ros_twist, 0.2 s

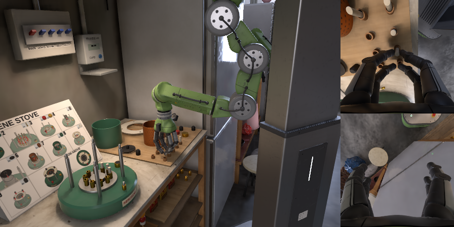R 465 -296 226, 0 0 -100, 0 100 0, 126, tips 18 -74 147, 18 74 147, -18 74 147, -18 -74 147. L 225 370 47, 0 0 -100, -88 -48 0, 7, tips 18 11 147, 18 -12 147, -18 -9 147, -18 9 147. Base. Camera -660 726 542, 87 -37 -33, -41 -91 -4

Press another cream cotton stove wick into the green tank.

right_twist: {linear: {x: 0.000, y: 0.000, z: 0.000}, angular: {x: 0.00, y: 0.00, z: 0.00}}
right_gripper: {position: 0.126}
right_thumb: {thumb_x: 0.000, thumb_y: 0.000, thumb_z: 0.000}
right_index: {index_x: 0.000, index_y: 0.000, index_z: 0.000}
right_middle: {middle_x: 0.000, middle_y: 0.000, middle_z: 0.000}
right_ring: {ring_x: 0.000, ring_y: 0.000, ring_z: 0.000}
left_twist: {linear: {x: 0.000, y: 0.000, z: 0.000}, angular: {x: 0.00, y: 0.00, z: 0.00}}
left_gripper: {position: 0.007}
left_thumb: {thumb_x: 0.000, thumb_y: 0.006, thumb_z: 0.001}
left_index: {index_x: 0.000, index_y: 0.000, index_z: 0.000}
left_middle: {middle_x: 0.000, middle_y: 0.014, middle_z: 0.001}
left_ring: {ring_x: 0.000, ring_y: -0.014, ring_z: 0.001}
cmd_vel: {linear: {x: 0.000, y: 0.000}, angular: {z: 0.00}}
